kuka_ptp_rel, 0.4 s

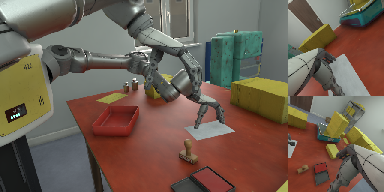R joints 100 40 -63 93 -109 93 -108, 613 18 304, 0 0 -100, 100 0 0, 104, tips 9 -10 133, 25 112 135, 7 113 135, -11 113 131. L joints 57 62 -69 104 38 -79 97, 710 355 30, 3 0 -100, -82 -58 -2, 104, tips 9 10 133, 25 -112 135, 6 -113 135, -11 -113 131. Torso joints 602. Camera 711 -489 458, -31 89 -33, 95 30 -8

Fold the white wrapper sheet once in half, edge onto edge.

R: PTP_REL {A1 -0.01, A2 -0.03, A3 -0.02, A4 -0.07, A5 -0.01, A6 -0.03, A7 -0.05}
L: PTP_REL {A1 -1.25, A2 -1.06, A3 -0.40, A4 -1.20, A5 -1.55, A6 1.01, A7 0.47}
